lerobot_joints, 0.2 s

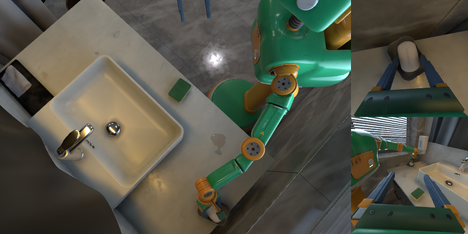R joints 50 48 -22 88 -44 90 -57, 347 -89 305, -14 97 -18, 99 14 -2, 80. L joints 62 65 -71 34 -122 74 104, 280 600 41, -21 46 -87, 79 60 12, 60. Torso joints 776. Camera 414 422 1109, 1 -19 -98, -100 1 -1
{"right_j1.pos": 49.7, "right_j2.pos": 48.2, "right_j3.pos": -21.5, "right_j4.pos": 88.2, "right_j5.pos": -43.7, "right_j6.pos": 89.6, "right_j7.pos": -57.2, "right_grip.pos": 100, "left_j1.pos": 61.9, "left_j2.pos": 64.6, "left_j3.pos": -70.9, "left_j4.pos": 33.6, "left_j5.pos": -122.0, "left_j6.pos": 74.3, "left_j7.pos": 104.1, "left_grip.pos": 74, "t1.pos": 775.8}

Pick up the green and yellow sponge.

{"right_j1.pos": 49.7, "right_j2.pos": 48.2, "right_j3.pos": -21.5, "right_j4.pos": 88.2, "right_j5.pos": -43.6, "right_j6.pos": 89.6, "right_j7.pos": -57.2, "right_grip.pos": 100, "left_j1.pos": 62.3, "left_j2.pos": 64.5, "left_j3.pos": -70.9, "left_j4.pos": 33.3, "left_j5.pos": -122.2, "left_j6.pos": 74.4, "left_j7.pos": 103.9, "left_grip.pos": 74, "t1.pos": 775.8}
